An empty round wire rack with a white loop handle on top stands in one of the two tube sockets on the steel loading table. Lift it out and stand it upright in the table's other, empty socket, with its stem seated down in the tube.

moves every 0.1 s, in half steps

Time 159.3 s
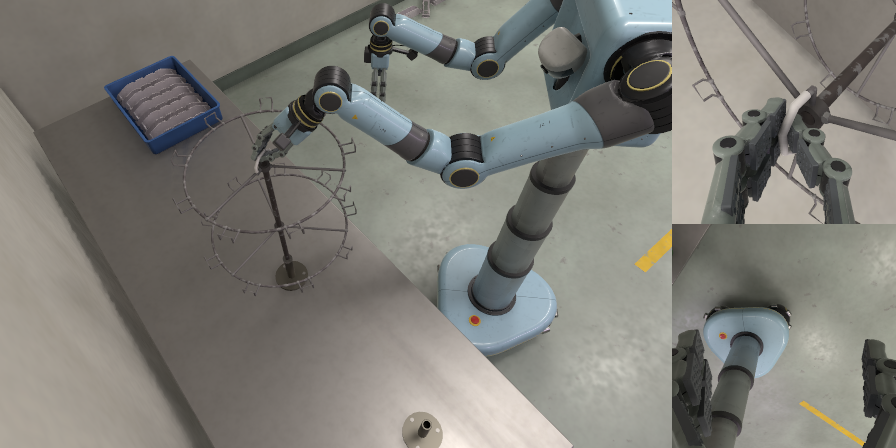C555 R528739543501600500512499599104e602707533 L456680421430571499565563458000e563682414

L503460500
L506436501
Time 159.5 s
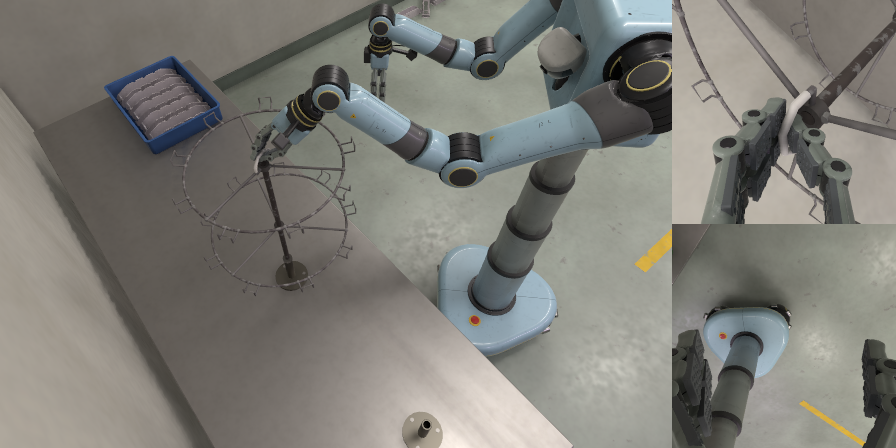C555 R528739543501600500512499599104e602707533 L455679421431572499566563458000e562680414

L508416501
L511406502
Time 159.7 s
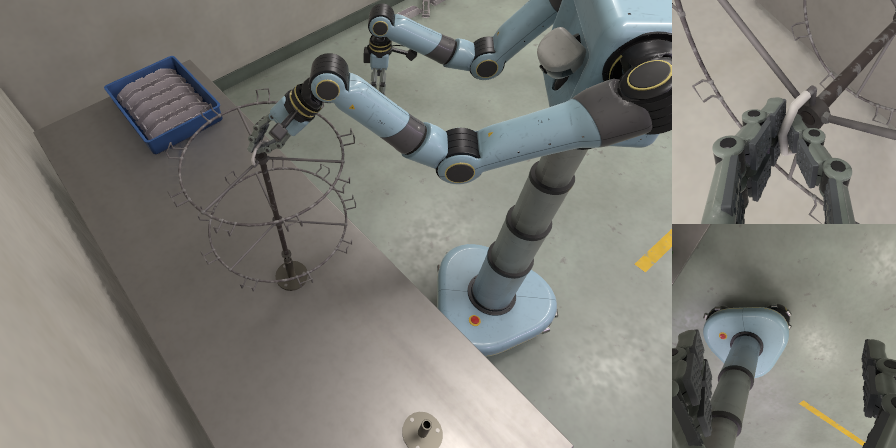C555 R528739543501600500512499599104e602707533 L455672421430572499565563458000e560677414

L508406501
L507414500500500503500
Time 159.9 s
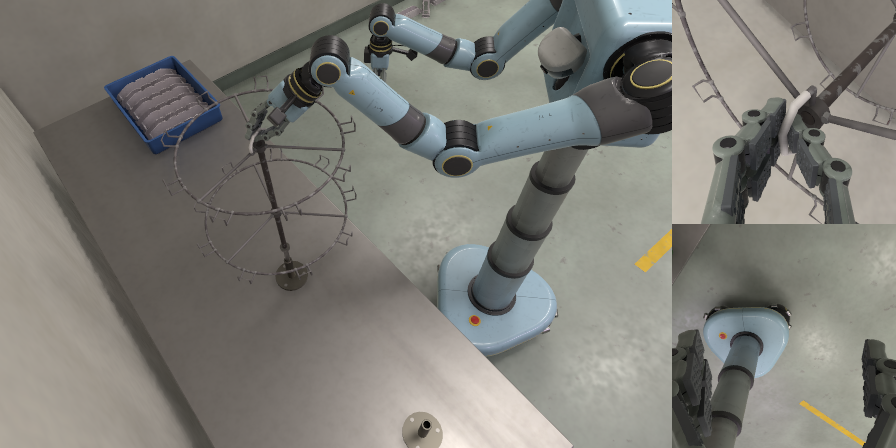C555 R528739543501600500512499599104e602707533 L456663421430572499565563458000e557671415

L506434501
L507446500
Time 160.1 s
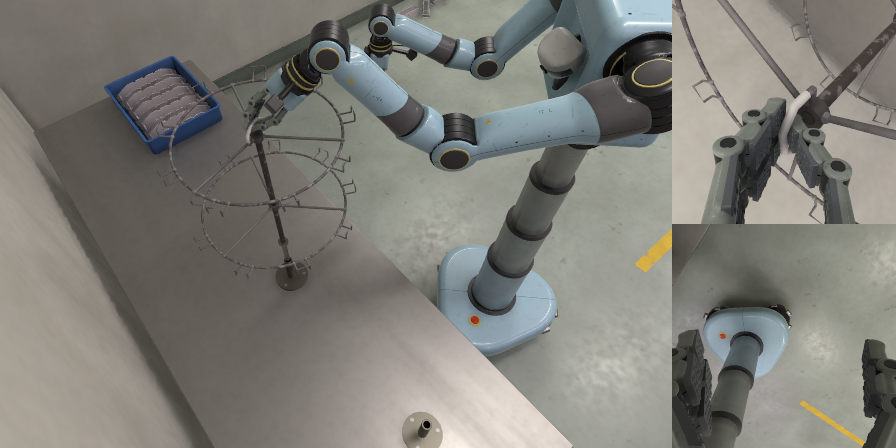C555 R528739543501600500512499599104e602707533 L456656421430571499565563458000e556667415

L508464501
hold
